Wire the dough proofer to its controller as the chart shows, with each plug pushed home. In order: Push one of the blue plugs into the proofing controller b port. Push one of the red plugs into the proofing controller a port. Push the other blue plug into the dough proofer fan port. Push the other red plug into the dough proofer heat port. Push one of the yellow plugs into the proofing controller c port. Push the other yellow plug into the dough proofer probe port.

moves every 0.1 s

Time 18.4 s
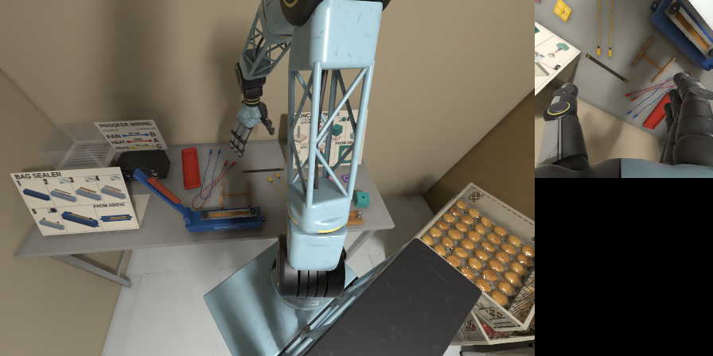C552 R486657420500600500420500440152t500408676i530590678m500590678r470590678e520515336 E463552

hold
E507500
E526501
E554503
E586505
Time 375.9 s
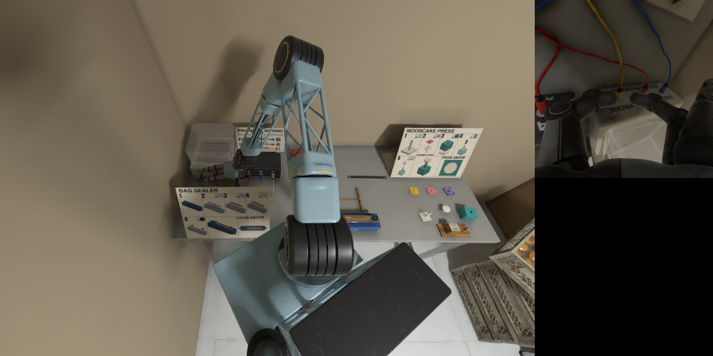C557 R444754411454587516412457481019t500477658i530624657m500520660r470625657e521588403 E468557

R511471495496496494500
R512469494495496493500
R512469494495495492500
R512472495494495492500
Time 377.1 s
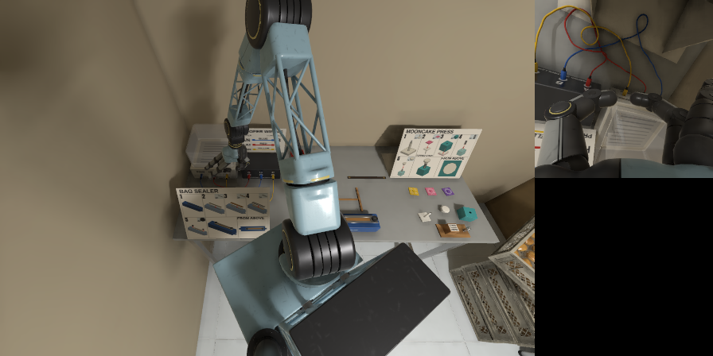C557 R457725404485598489407482467019t500478658i530624657m500520660r470625657e505553382 E468557

R505473490494494490500
R504473489494494490500
R503475490494495491500
R502479492495496493500
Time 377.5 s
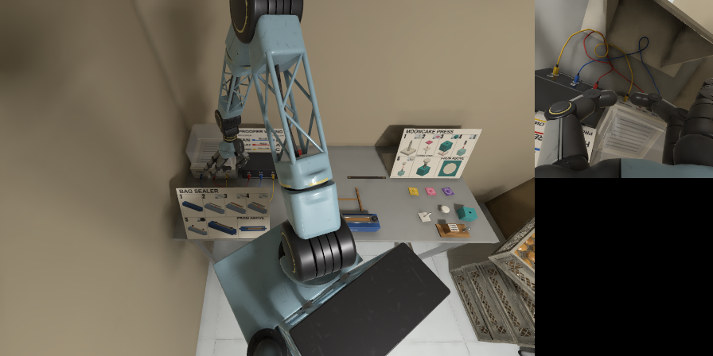C557 R459715400498598481408491461019t500478658i530624657m500520660r470625657e499545374 E468557

R501485494496496495500
R500489495497497496500
hold
hold
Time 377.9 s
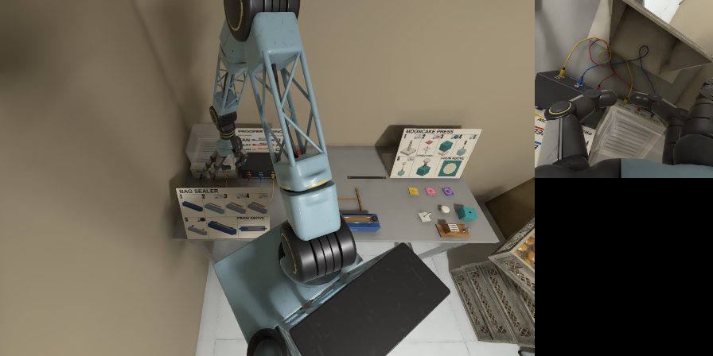C557 R459711398503598478410493458019t500478658i530624657m500520660r470625657e497543371 E468557

hold
hold
hold
R500492498501501500500t500497500m500504500
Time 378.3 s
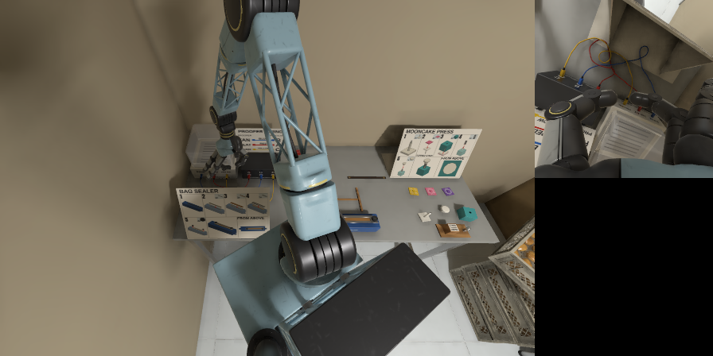C557 R459711398503598478409493458019t500477658i530624657m500520660r470625657e496543371 E468557

R500485496t500493500m500507500
R500476492502502500500t500490500m500510500
R500472488502503500500t500489500m500511500
R499470484503504500500t500488505m500511505
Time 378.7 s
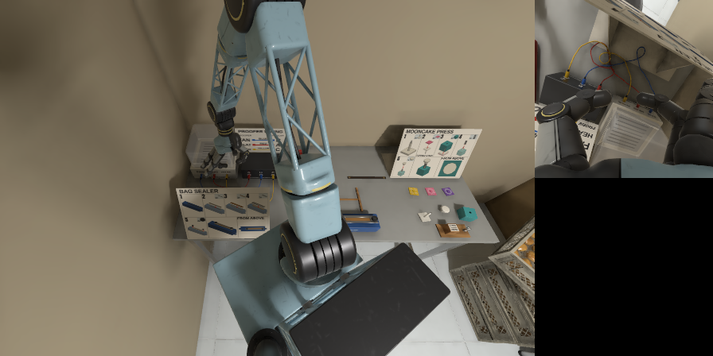C557 R459701395502598481408494461041t500467658i530624657m500531660r470625657e498536364 E468557

R499471478504505500500t500488510m500511510
R498476470504506500500t500488514m500511514
R498480462504506500500t500488513m500511512
R498485456505506500500t500489509m500510508
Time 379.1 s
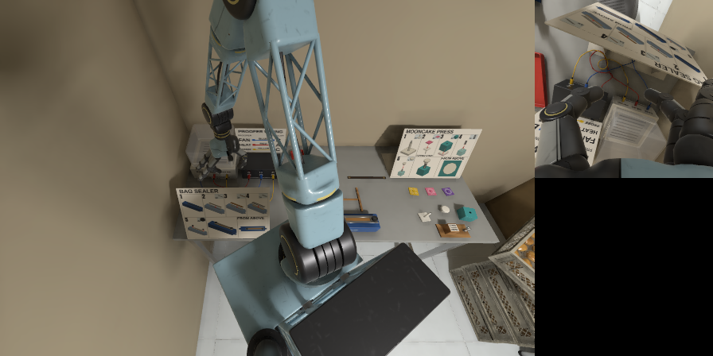C557 R458692382500599487405496468072t500451674i530624657m500547676r470625657e499525350 E468557

R498488453505506500500t500489504m500510504
R497491453505507500500t500490501m500510501
R498495456504507500500t500491499m500509500
R498502461504505500500
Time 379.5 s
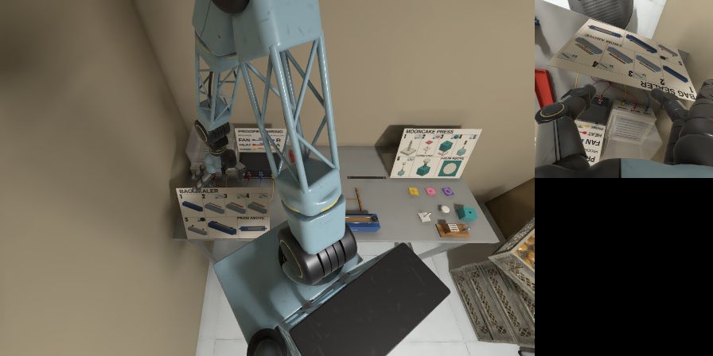C557 R457689364499600495403498477096t500439676i530624657m500559678r470625657e497517335 E468557

R498510465503504500500
R497520467503504500500
R497528468503505500500
R498534470503504500500
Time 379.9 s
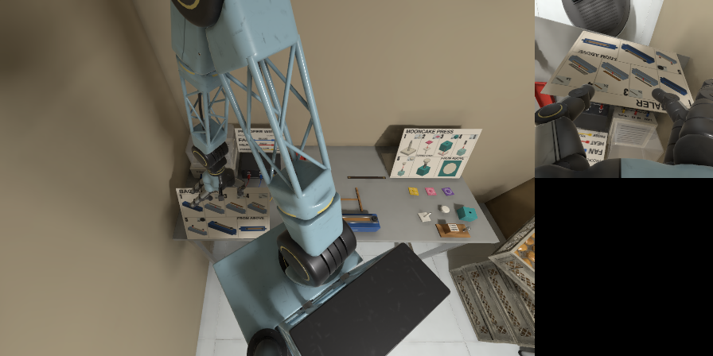C557 R456698351499600499401499484099t500437676i530624657m500560678r470625657e487518330 E468557

R499536472503504500500
R500538474504504500500
R500538474504504500500
R500539475504503500500
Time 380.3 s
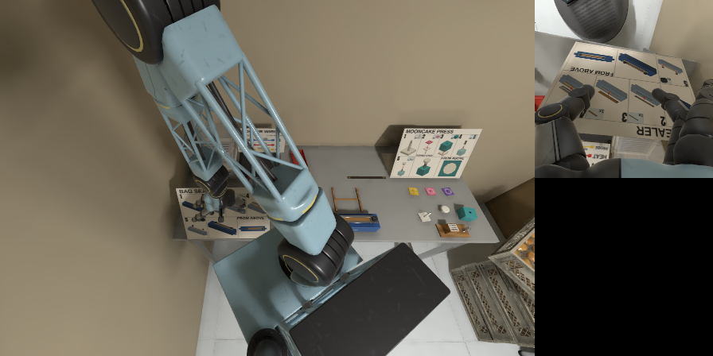C557 R456713340499600504401500489099t500437676i530624657m500560678r470625657e467527329 E468557

R499540477503503500500
R500541479502503500500
R500540480502502500500
R501540480502502500500
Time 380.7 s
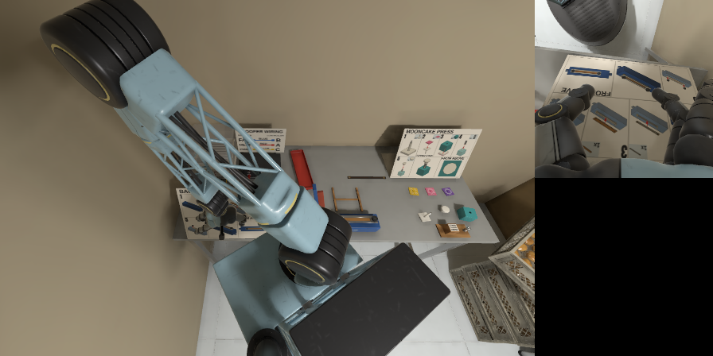C557 R456730332500600507400500493099t500437676i530624657m500560678r470625657e446543327 E468557

R502540481502502500500
R502541483502502500500
R501541486502501501500
R500538488502501501500
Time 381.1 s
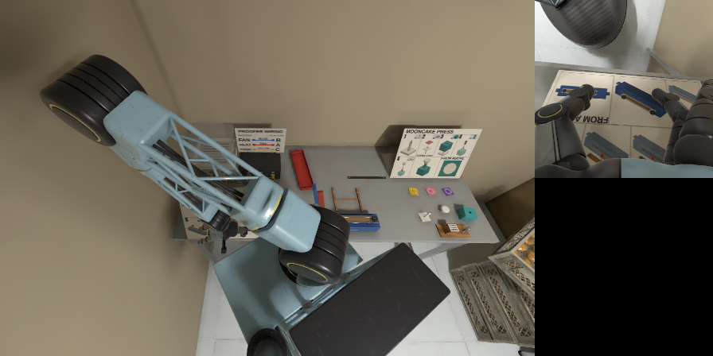C557 R457746326500600509400500496100t500437676i530624657m500560678r470625657e429563326 E468557

R501533491
R502525494501501500500
R502518496
R501510498
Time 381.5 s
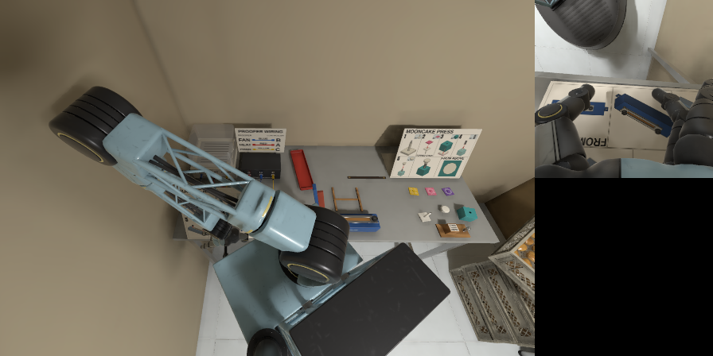C557 R457756323500599511400501497100t500437676i530624657m500560678r470625657e421577325 E468557

hold
hold
hold
R500500500
R500503500
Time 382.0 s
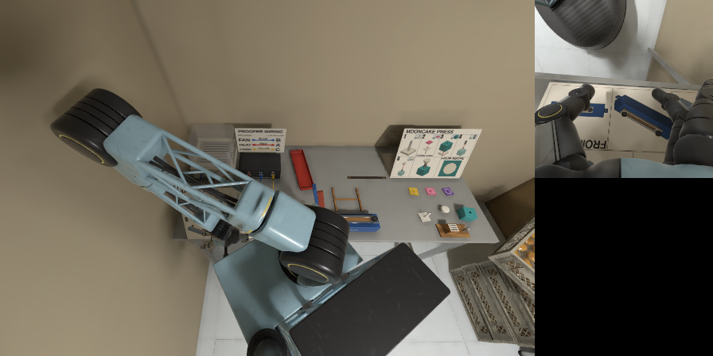C557 R457756323500599511400500497100t500437676i530624657m500560678r470625657e420578325 E468557

R500505501
R500506501
R500505501500499500500
R500505501
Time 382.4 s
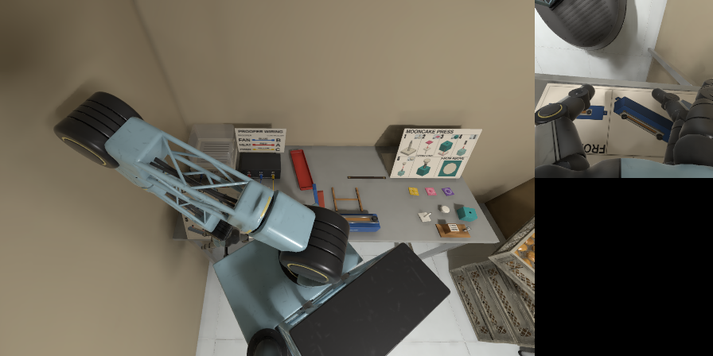C557 R457758324500599511400500496100t500437676i530624657m500560678r470625657e419580326 E468557

R500505502
R500506503500499501500
R500506504
R501505504500499500500
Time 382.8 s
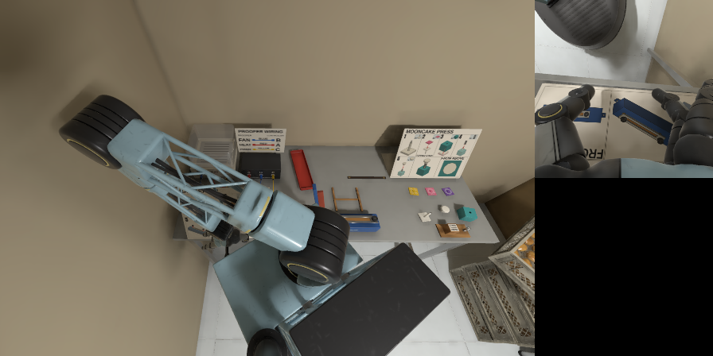C557 R457761325499599511400500495100t500437676i530624657m500560678r470625657e419583327 E468557

R500504504
R500504504
R500505505
R500504505500499500500
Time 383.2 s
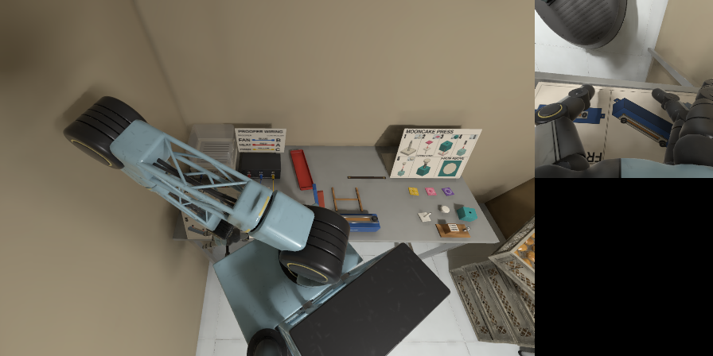C557 R457762326500599511400500495100t500437676i530624657m500560678r470625657e419585329 E468557

R500503505
R500502505
R501503506
R501503506
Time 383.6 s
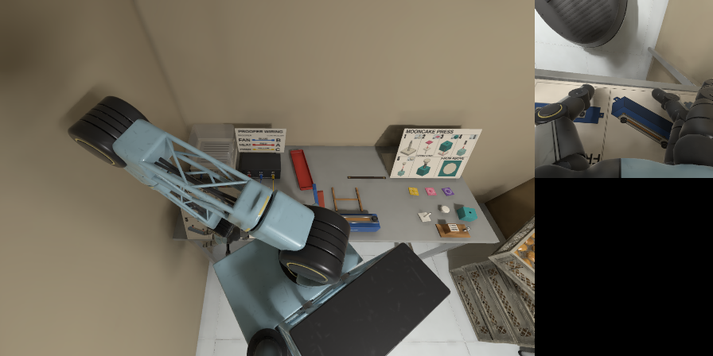C557 R457764328499599511400500494100t500437676i530624657m500560678r470625657e419586330 E468557

R501502505
R500500505
R500499506
R500500507
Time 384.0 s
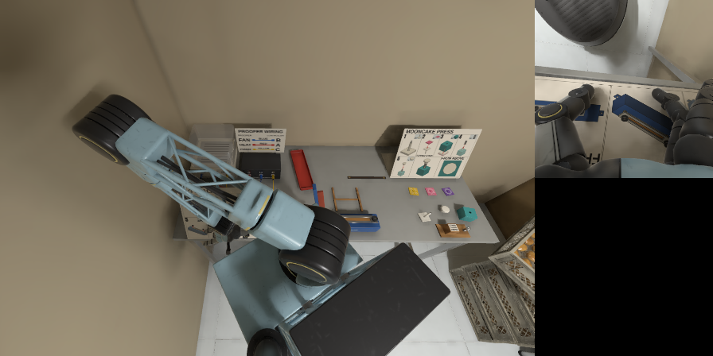C557 R457764331500599511400500494100t500437676i530624657m500560678r470625657e420586332 E468557

R500500506
R500500506r500499501
R500500506r500499501
R500500506
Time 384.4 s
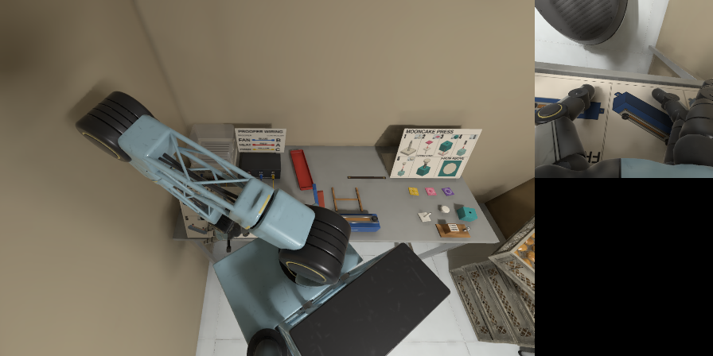C557 R457764333500599511400500494099t500438676i530624657m500560678r470625657e421586334 E468557

R500500506
R500500506
R501500507
R501500507r500499500
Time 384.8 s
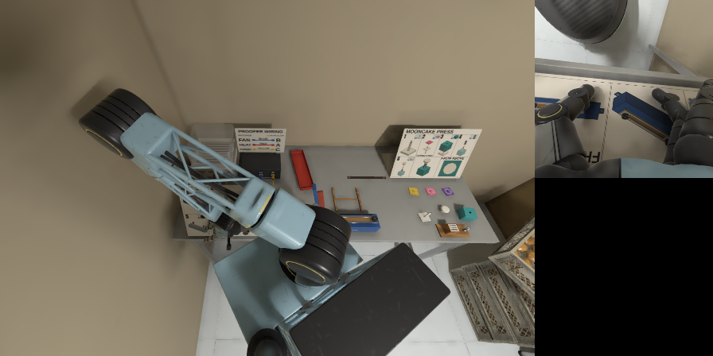C557 R457764335500599511400500494099t500438676i530624657m500560678r470625657e422585336 E468557

R501500507
R500501506t500499501r500498501
R501501507r500497502
R501500507r500499500
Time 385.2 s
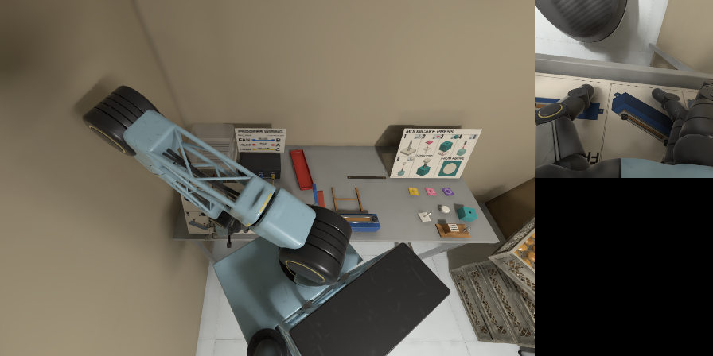C557 R457764338499599511400500494100t500437676i530624657m500560678r470619662e423585338 E468557

R501500507r500502497
R500500506t500501500r500507493
R500501506r500508492
R500501507r500509491
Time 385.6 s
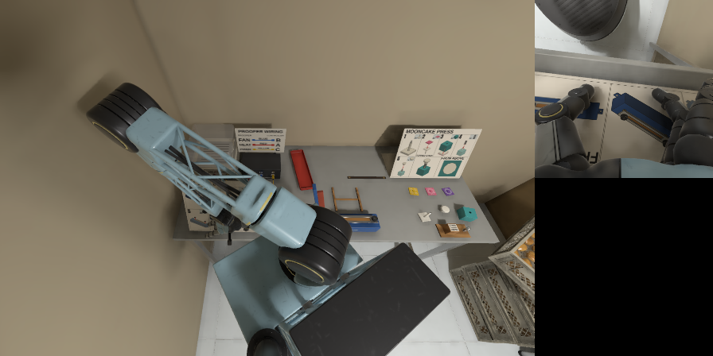C557 R457764340500599511400500494100t500437676i530624657m500560678r470618663e424585340 E468557

R500501507r500507494
R500500507t500501499r500506494
R500500506r500506495
R500500507r500505495
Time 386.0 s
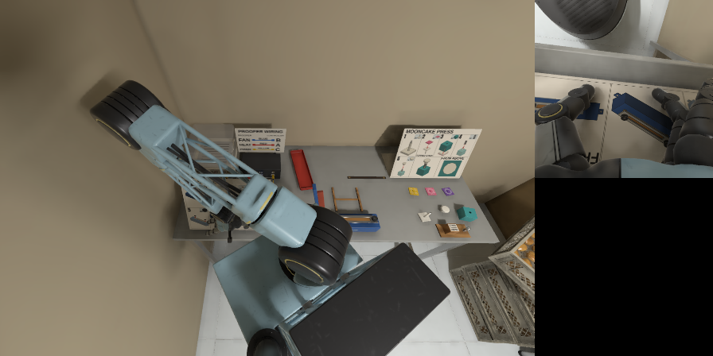C557 R457764343500599511400500494099t500438676i530624657m500560678r470621660e425584342 E468557

R500500507r500504496
R499500506
R500500506r500498502
R500500506
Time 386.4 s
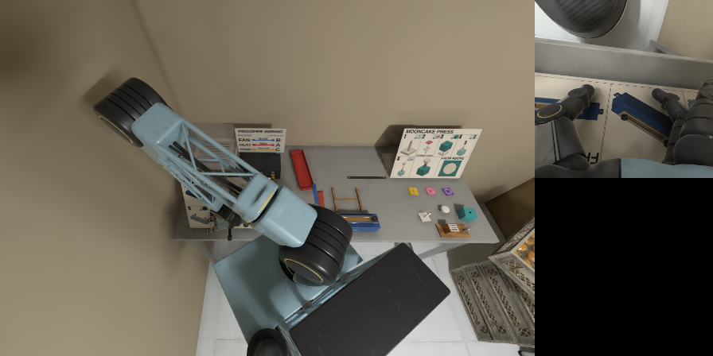C557 R457764345500599511400500494099t500438675i530624657m500560678r470621660e427584344 E468557

R500500507r500499500
R500500507t500500501
R500500507r500502498
R500500506r500507494
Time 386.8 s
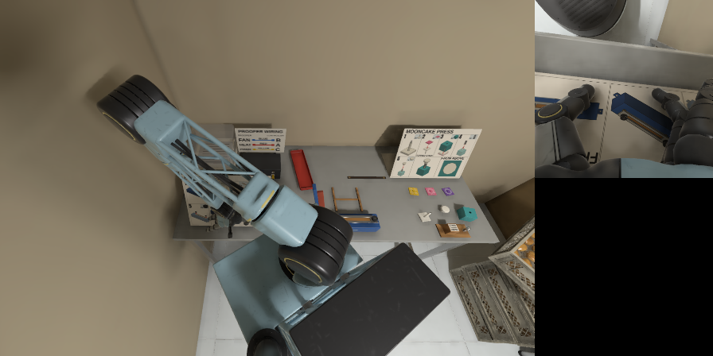C557 R457764348499599511400500494099t500437676i530624657m500560678r470618663e428583345 E468557

R500501506r500508493
R500501506r500508492
R500500505r500503497
R500500503
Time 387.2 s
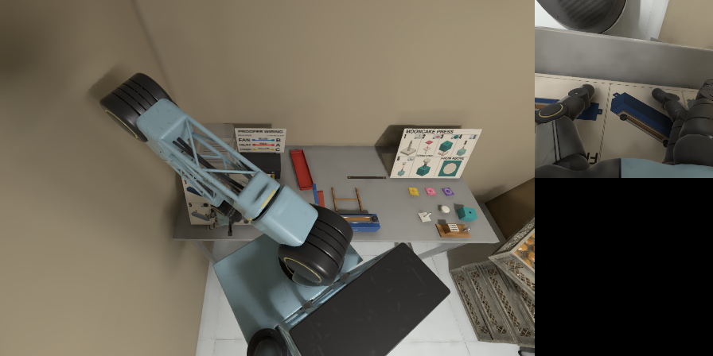C557 R457764350500599511400500494100t500437676i530624657m500560678r470623658e429583347 E468557

hold
hold
R501496496t500497500m500503500
R501490492t500493499m500507500r500503497
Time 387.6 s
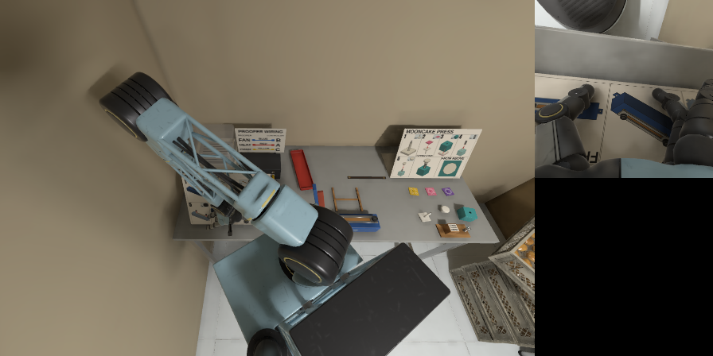C557 R457763349500599511400500494102t500436676i530624657m500562678r470623659e429583346 E468557

R501483486t500490500m500509500r500504496
R501477485t500488500m500511500r500504497
R501470490499500500500t500490500m500511500
R501464499t500489500m500511500r500501499
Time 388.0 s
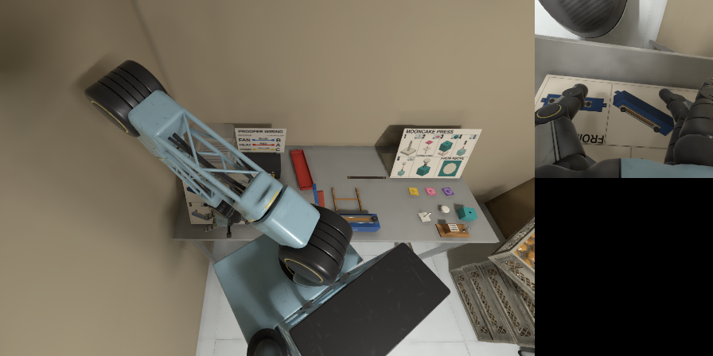C557 R457753345499599510400500494128t500424676i530624657m500575678r470625656e431574342 E468557

R501461507499501500500t500489500m500511500
R502459510499501500500t500488500m500511500
R501459511t500492501m500510500
R501458512
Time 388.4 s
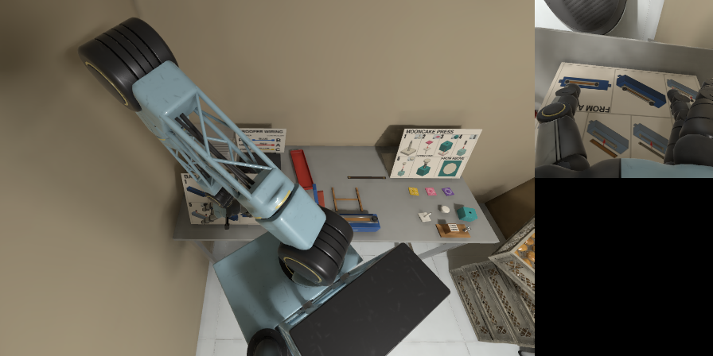C557 R458737349499600510400500495152t500411677i530624657m500590678r470625657e442555340 E468557

R501459514499501500500t500496500m500502500
R500459516t500497499
R500460517498501500500
R498460516
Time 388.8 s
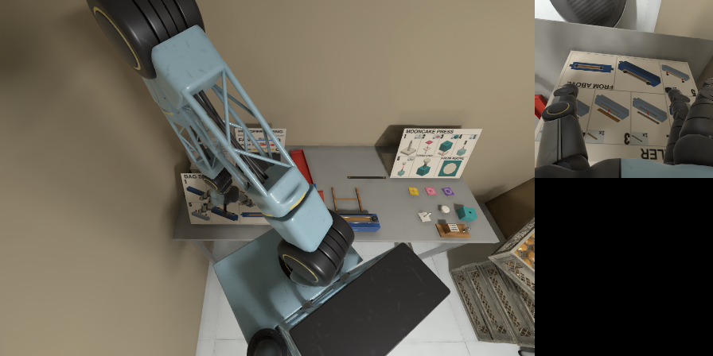C557 R458720355499600508400499496152t500408676i530624657m500590678r470625657e458538338 E468557

R498460517498501499500
R498460517
R498460519499501500500
R498461520498501500500
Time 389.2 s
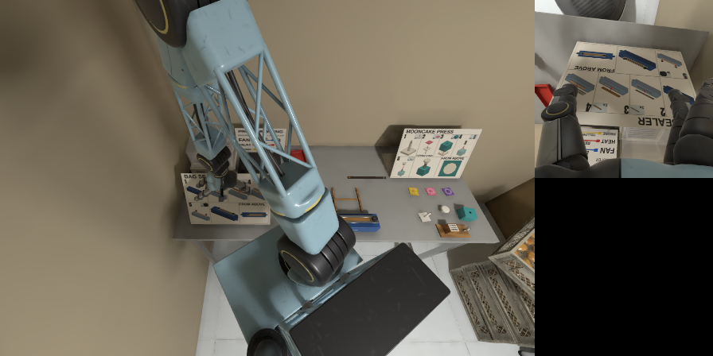C557 R457704362499600507400499496152t500408676i530624657m500590678r470625657e476525334 E468557

R499463522498501500500
R499466524498501500500
R499470525
R499474527498501500500
